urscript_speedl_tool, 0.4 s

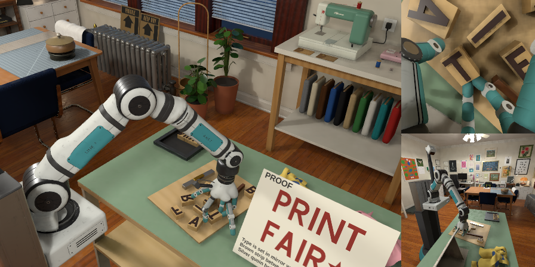R 82 1016 996, -10 99 -8, 79 13 60, 46, tips 0 -63 147, 111 -36 129, 8 12 147, -9 11 146, -111 -36 129. Base. Camera 1044, 1 56 83, 100 -1 0

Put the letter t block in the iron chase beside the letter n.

speedl(in_tool([0.000, 0.000, 0.000, 0.00, 0.00, 0.00]), a=5)
rq_move(220)
set_thumb([0.000, 0.048, 0.000])
set_index([0.000, 0.000, 0.000])
set_middle([-0.002, -0.004, 0.000])
set_ring([0.005, -0.005, 0.000])
set_little([0.000, 0.000, 0.000])
set_base([0.000, 0.000, 0.000])
